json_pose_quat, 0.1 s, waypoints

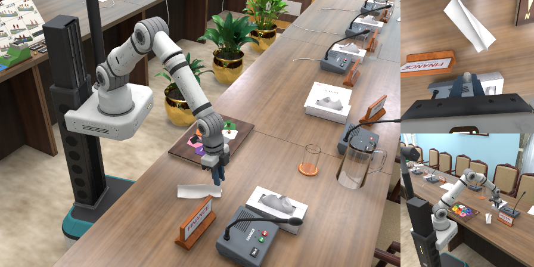R 608 -338 140, 21 -7 -98, 33 94 0, 21. Base. Camera 782 -1365 1105, -19 78 -59, 97 26 3
{"arm": {"position": [0.608, -0.338, 0.140], "rotation": [0.109, 0.168, 0.980, -0.019], "gripper": 0.021}, "base": [0.000, 0.000, 0.000]}

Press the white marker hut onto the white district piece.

{"arm": {"position": [0.602, -0.253, 0.133], "rotation": [0.106, 0.155, 0.982, -0.014], "gripper": 0.000}}
